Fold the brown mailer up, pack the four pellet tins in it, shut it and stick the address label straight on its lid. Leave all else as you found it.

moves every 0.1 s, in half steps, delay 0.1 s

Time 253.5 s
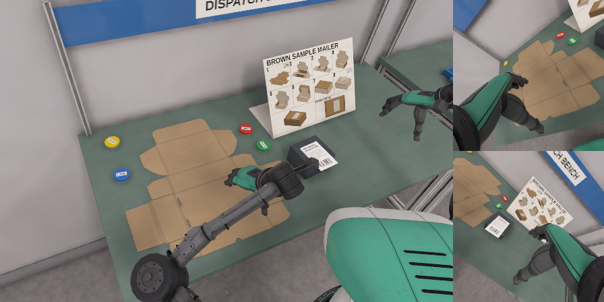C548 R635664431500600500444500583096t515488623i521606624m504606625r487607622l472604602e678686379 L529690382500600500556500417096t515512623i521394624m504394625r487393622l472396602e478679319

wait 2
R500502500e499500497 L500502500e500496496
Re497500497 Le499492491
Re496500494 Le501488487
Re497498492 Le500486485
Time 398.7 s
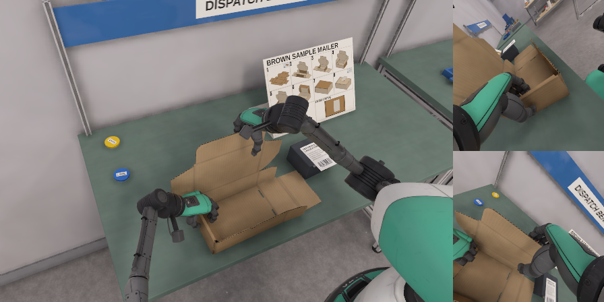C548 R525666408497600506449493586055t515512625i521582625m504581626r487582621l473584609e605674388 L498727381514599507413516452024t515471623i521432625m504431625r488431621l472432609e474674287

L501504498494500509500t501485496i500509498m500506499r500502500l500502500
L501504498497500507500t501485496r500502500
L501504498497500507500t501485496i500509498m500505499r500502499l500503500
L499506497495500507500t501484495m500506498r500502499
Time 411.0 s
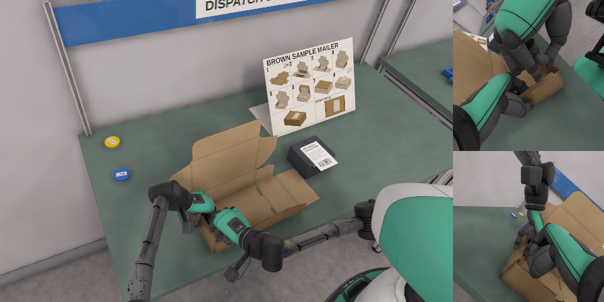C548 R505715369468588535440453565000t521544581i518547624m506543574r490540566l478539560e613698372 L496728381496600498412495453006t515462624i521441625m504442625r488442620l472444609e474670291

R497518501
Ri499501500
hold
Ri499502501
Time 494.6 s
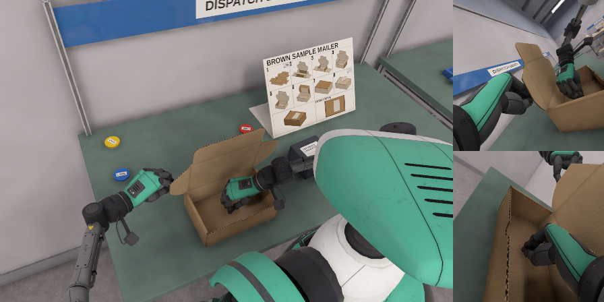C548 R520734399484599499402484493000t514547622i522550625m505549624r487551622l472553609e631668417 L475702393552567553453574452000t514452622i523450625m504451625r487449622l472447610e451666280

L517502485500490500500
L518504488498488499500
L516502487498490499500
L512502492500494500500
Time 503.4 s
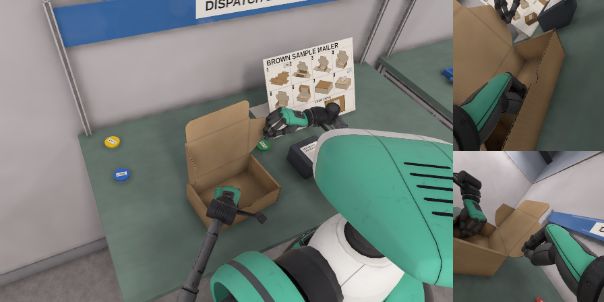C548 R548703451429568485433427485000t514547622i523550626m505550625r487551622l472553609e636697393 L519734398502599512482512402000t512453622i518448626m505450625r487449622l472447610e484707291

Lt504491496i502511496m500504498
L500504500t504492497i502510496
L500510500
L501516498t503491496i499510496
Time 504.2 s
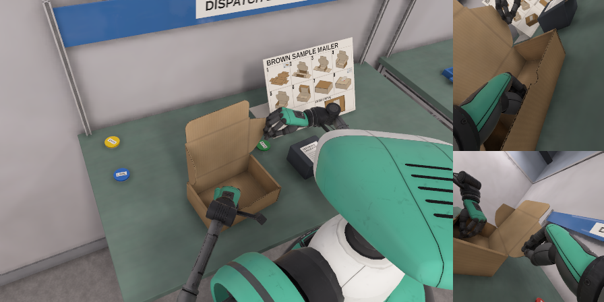C548 R548703451429568485433427485000t514547622i523550626m505550625r487551622l472553609e636697393 L519734398503599514482514403000t513453622i521450625m504451624r487449622l472447610e484707290

Lt506476488i498516492m501507497
hold
Lt506477488
hold
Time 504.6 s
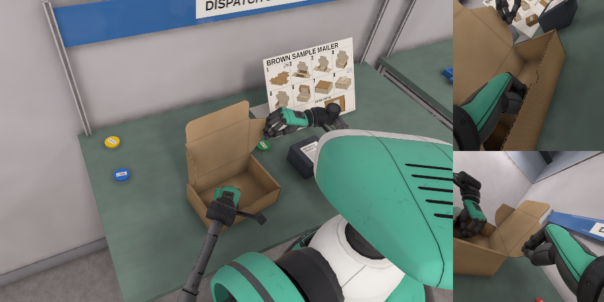C548 R548703451429568485433427485000t514547622i523550626m505550625r487551622l472553609e636697393 L519734398503599514482515403000t514452622i523451625m504451624r487449622l472447610e484707290

R504500510 L500528496
R514500525
R511502537500496500500
R499502540500490500500
R486502540498484499500
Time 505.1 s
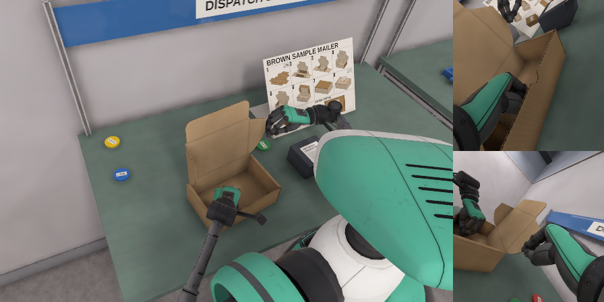C548 R550703456429568484434427484000t514547622i523550626m505550625r487551622l472553609e632695398 L519734398503599515482515403000t514452622i523451625m504451624r487449622l472447610e485707290

R483500538498484499500
R481500531500488500500
R477500521
R473502515501498498500
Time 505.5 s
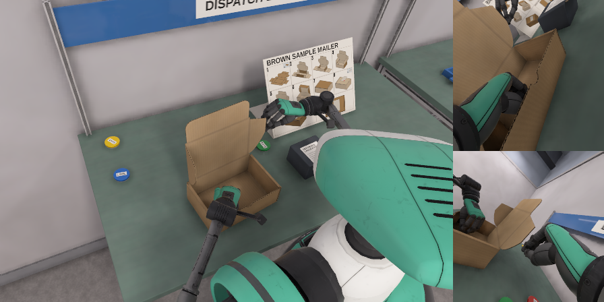C548 R547703462430568476436426478000t514547622i523550626m505550625r487551622l472553609e622689406 L519734398503599514482515403000t514452622i523451625m504451624r487449622l472447610e485707290

R470502511
R470502505
R470504494
R470504488
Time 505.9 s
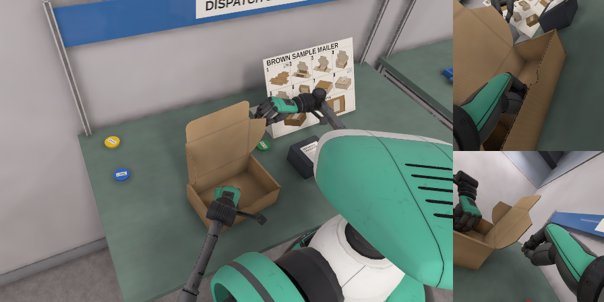C548 R541703463431568476435427478000t514547622i523550626m505550625r487551622l472553609e618688407 L519734398503599514482515403000t514452622i523451625m504451624r487449622l472447610e485707290

R471504486
R476502490
hold
hold
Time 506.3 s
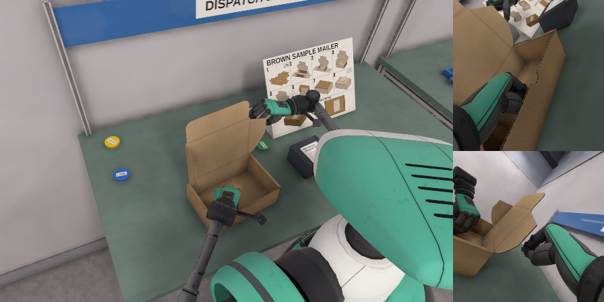C548 R535704461431568476435427478000t514547622i523550626m505550625r487551622l472553609e617690406 L519734398503599515482515403000t514452622i523451625m504451624r487449622l472447610e485707290

hold
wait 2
R499502502
R499504504
hold
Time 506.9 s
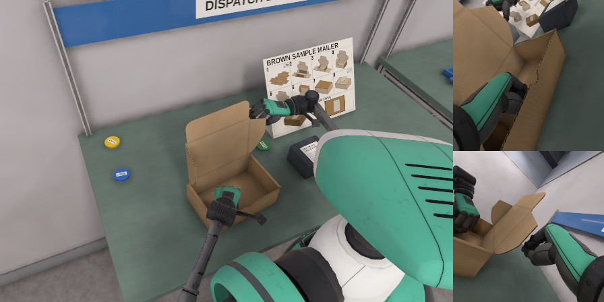C548 R536704461431568476435427478000t514547622i523550626m505550625r487551622l472553609e617690406 L519734398503599515482515403000t514452622i523451625m504451624r487449622l472447610e485707290

hold
hold
R507498494e517502496
R513496488
R517496483
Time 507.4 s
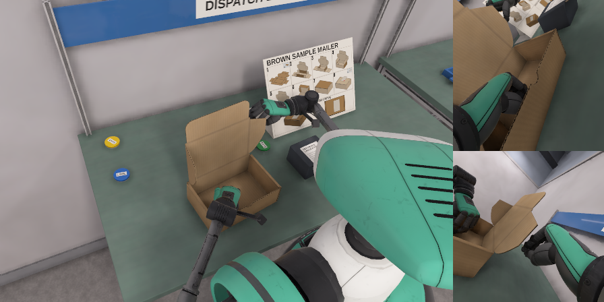C548 R536704460431569476435427478000t514547622i523550626m505550625r487551622l472553609e619690406 L519734398503599514482515403000t514452622i523451625m504451624r487449622l472447610e485707290

R516496483
R516496481
R516496481 L500530496
R517496483
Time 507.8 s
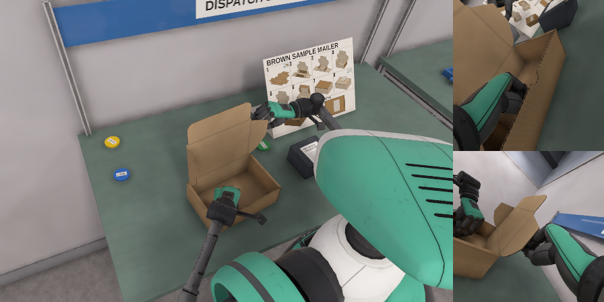C548 R540703456431569476435427478000t514547622i523550626m505550625r487551622l472553609e625693402 L519734398503599514482515403000t514452622i523451625m504451624r487449622l472447610e485707290

R517496483
R516498483
R513502479500502500500
R512502477
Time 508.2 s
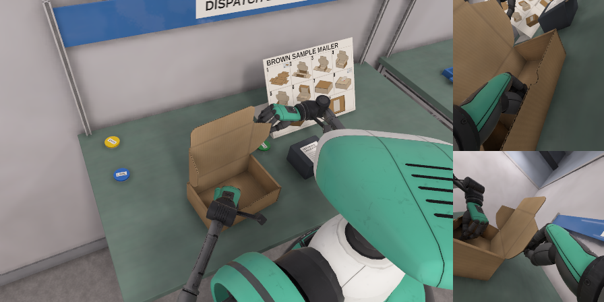C548 R543702452431569476435427478000t514547622i523550626m505550625r487551622l472553609e629695399 L519734398503599515482515403000t514452622i523452625m504452624r487449622l472447610e485707290

R512502475500504500500
R512502475
R512504477499504502500e530508478
R509504478499506502500
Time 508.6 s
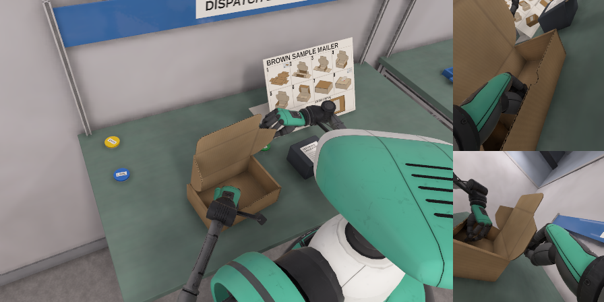C548 R546702447431569478435427479000t514547622i523550625m505550625r487551622l472553609e635697394 L519734398503599515482515403000t514452622i523452625m504452624r487449622l472447610e485707290

R506502479498510499500
R504502480498510499500
R502502479500512500500
R501504477500514500500
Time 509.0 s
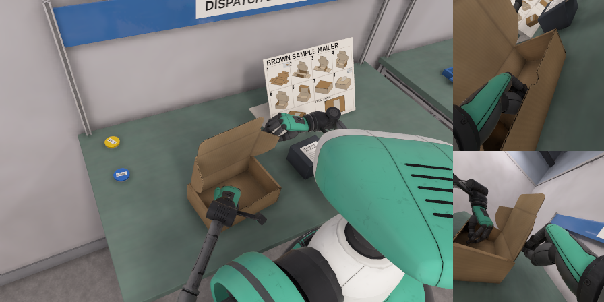C548 R547703443429568483433427484000t514547622i523550625m505550625r487551622l472553609e641699388 L519734398503599515482515403000t514452622i523452625m504452624r487449622l472447610e485707290

R500506474500516500500
R500506474500516500500
R500506474498516499500
R495504474498518499500
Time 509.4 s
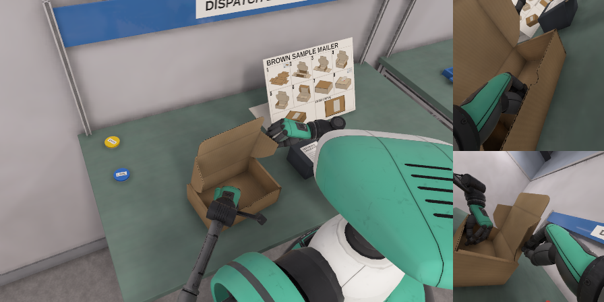C548 R548703438428569492432427492000t514548622i523550625m505550625r487551622l472553609e646700379 L519734398503599515482515403000t514452622i523452625m504452624r487449622l472447610e485707290

R490502477500520500500
R489502480500522500500
R488500482499522502500
R482498486499522502500
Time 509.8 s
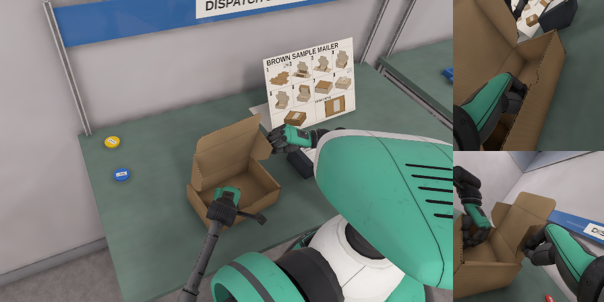C548 R546703433427569502431427502000t514548622i523550625m505550625r487551622l472553609e650702371 L519734398503599515482515403000t514452622i523452625m504452624r487449622l472447610e485707290

R476496490500522500500e514496482
R474494496500522500500
R475494498500522500500
R475496498500520500500
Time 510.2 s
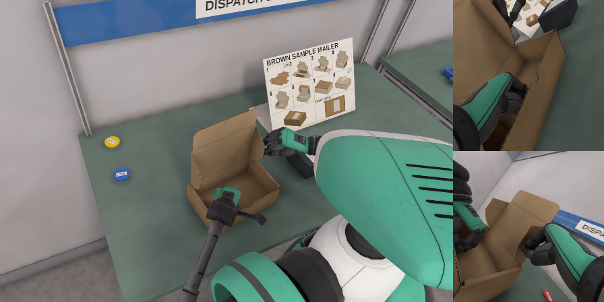C548 R542702432428568513433427513000t514548622i523550625m505550625r487551622l472553609e652701368 L519734398503599515482515403000t514452622i523452625m504452624r487449622l472447610e485707290

R475496503500516500500
R476496506500514500500
R476494506500514500500
R475494503500514500500
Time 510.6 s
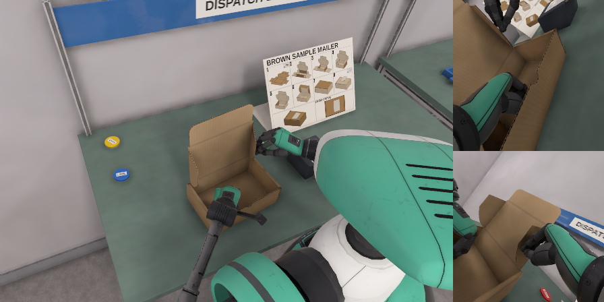C548 R538701432430569522435427520000t514548622i523550625m505550625r487551622l472553609e652701368 L519734398503599515482515403000t514452622i523452625m504452624r487449622l472447610e485707290

R476494506500514500500e474520490
R476498506500516500500
R475498507500516500500
R476500506500514500500
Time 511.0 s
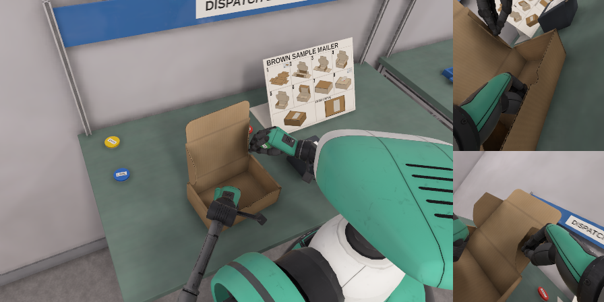C548 R533700433433568529437427527000t514548622i523550625m505550625r487551622l472553609e644707364 L519734398503599515482515403000t514452622i523452625m504452624r487449622l472447610e485707290

R478502506500514500500
R477502508500516500500
R477500508500514500500
R485500505500508500500
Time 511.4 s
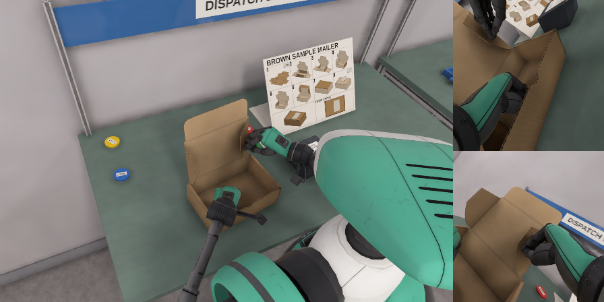C548 R529700434436568536441427534000t514548622i523550625m505550625r487551622l472553609e633712358 L519734398503599515482515403000t514451622i523452625m504452624r487449622l472447610e485707290

R492502503500504500500
hold
hold
R511504500498494499500
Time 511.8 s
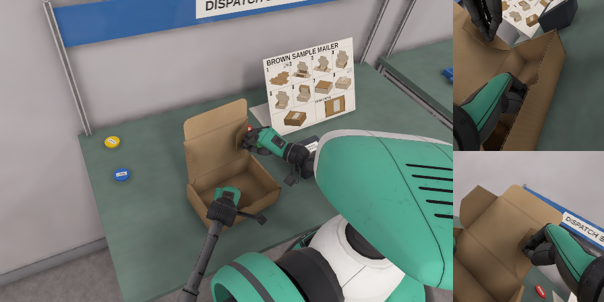C548 R528700435437568538442427535000t514548622i523550625m505550625r487551622l472553609e631713357 L519734398503599515482515403000t514451622i523452625m504452624r487449622l472447610e485707290

R523506496498490499500
R532506496499488497500
R533504494499486497500
R533504494499486497500
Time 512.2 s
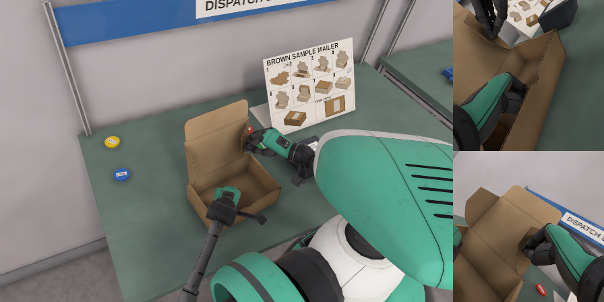C548 R533701433436569533439428531000t514548622i523550625m505550625r487551622l472553609e643708361 L519734398503599515482515403000t514451622i523452625m504452624r487449622l472447610e485707290

R532504496498486499500
R534506501497488497500
R536504508498490495500
R536502512497490492500
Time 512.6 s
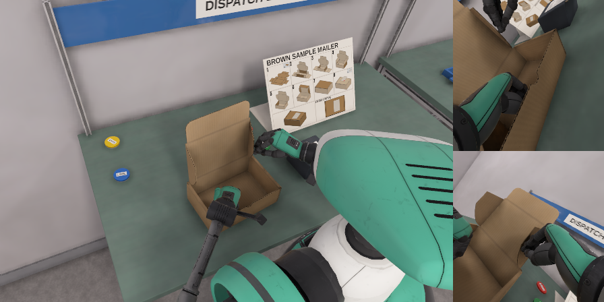C548 R540701432434571526435429526000t514548622i523550625m505550625r487551622l472553609e656698367 L519734398503599515482515403000t514451622i523452625m504452624r487449622l472447610e485707290

R536502512497490490500e543454526
R536502512497490492500
R534504512497490492500
R522502509
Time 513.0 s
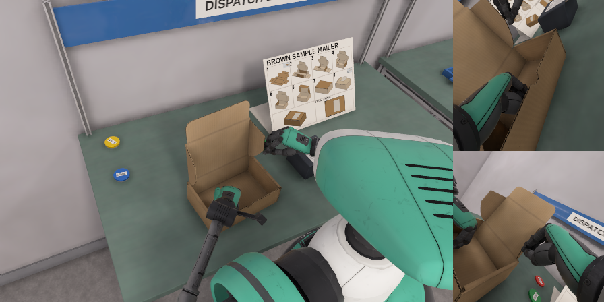C548 R548702433436574520429433523000t514548622i523550625m505550625r487551622l472553609e663691371 L519734398503599515482515403000t514451622i523452625m504452624r487449622l472447610e485707290

hold
hold
hold
hold
R507500509498500495500 L496502500493488501500
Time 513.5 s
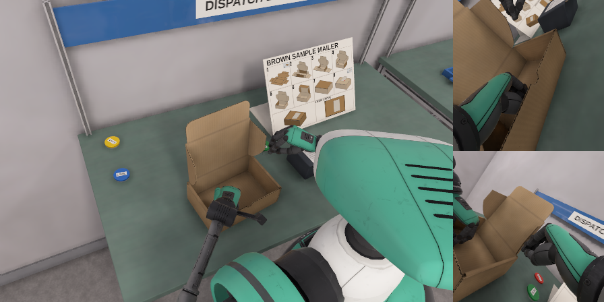C548 R550702434437576519428434522000t514548622i523550625m505550625r487551622l472553609e664690371 L519734398503599515482515403000t514451622i523452625m504452624r487449622l472447610e485707290

R516500519497498490500 L491474505491476501500
R521500523496498488500 L488448513494468500500i496514493
R522498522496498488500t504522488 L490432513497470501500
R518498520498498488500t503515493i497489495m499496498r500502500l500501500 L491438501497480501500
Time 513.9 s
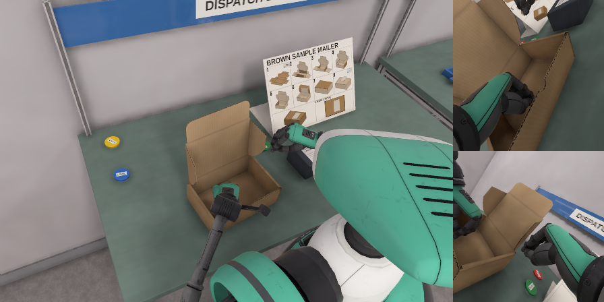C548 R553702437442580517423440523000t514548622i523550625m505550625r487551622l472553609e665687374 L518728400501599511499511401000t514451621i523452625m504450625r487449622l472447610e489709296

R512498518497498490500t502502499i498497498m499501499r500503500l500503500 L492446488
R510500517497498490500t501488503i499507500m499508501r500508500l500507500 L492450482m501508496
R510500519496498488500t501491503i500503500m500504501r500503500l500503500 L492452482
R510500519496498488500t501487503i500509501m500509501r500507500l500507500 L492452482
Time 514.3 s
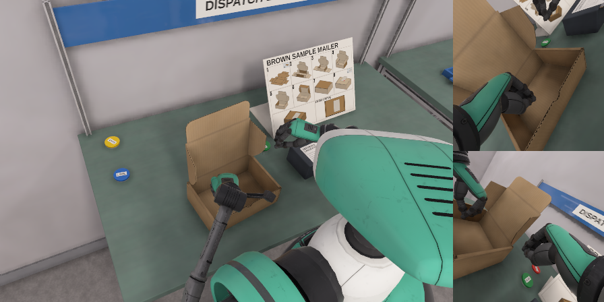C548 R557702441448584514419446523000t514544623i521554625m504554625r487555622l472558609e666683379 L516716397500600510505510401000t514451621i524452625m504450625r487449622l472447610e487708298

R510500519496498488500t500495501i500502500m500502500r500502500l500502500 L489454480
R506502522496500488500t500492500i499507500m500507500r500507500l500507500 L473466470
R500502526497502486500t500499499i499500499m500500499r500501500l501500500 L456480459
R498502527497502486500t500495500i500506500m500506500r500505500l500505500 L447490451498498499500
